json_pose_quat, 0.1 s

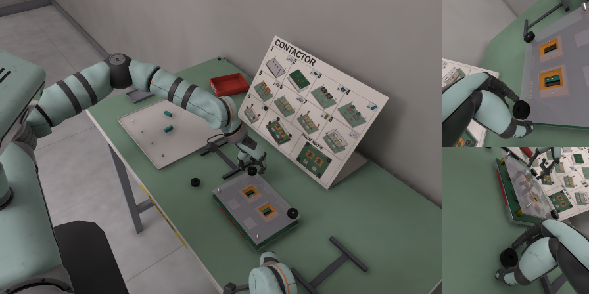R 476 -238 873, 0 0 -100, 70 71 0, 26, tips 13 13 104, 13 66 106, 6 36 62. L 614 21 920, 1 2 -100, -67 74 1, 24, tips 13 -14 104, 12 -65 106, 5 -36 62. Base. Camera 211 -488 1647, 36 61 -70, 86 -51 0
{"right": {"position": [0.476, -0.238, 0.873], "rotation": [0.001, -0.379, -0.925, -0.001], "gripper": 0.026, "thumb": [0.013, 0.013, 0.104], "index": [0.013, 0.066, 0.106], "middle": [0.006, 0.036, 0.062]}, "left": {"position": [0.614, 0.021, 0.920], "rotation": [0.007, -0.358, 0.934, 0.007], "gripper": 0.024, "thumb": [0.013, -0.014, 0.104], "index": [0.012, -0.065, 0.106], "middle": [0.005, -0.036, 0.062]}, "base": [0.000, 0.000, 0.000]}

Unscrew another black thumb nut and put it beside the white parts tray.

{"right": {"thumb": [0.013, 0.012, 0.104], "middle": [0.006, 0.036, 0.061]}, "left": {"position": [0.615, 0.021, 0.920], "rotation": [0.003, -0.148, 0.989, 0.003], "thumb": [0.013, -0.013, 0.104]}}
